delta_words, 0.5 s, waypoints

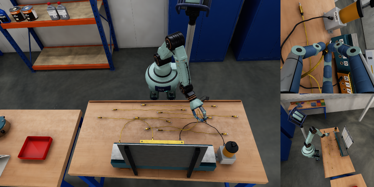R 337 1178 686, 42 46 -78, -66 -44 -61, 8, tips 0 -13 146, 8 4 144, -12 8 146. Base. Camera 1310, -8 78 62, 100 10 0

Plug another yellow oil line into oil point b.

R left 33 down 53 near 71 tipnear 1 cw 27 close 8t501504498i497498499m505497497 B500500500
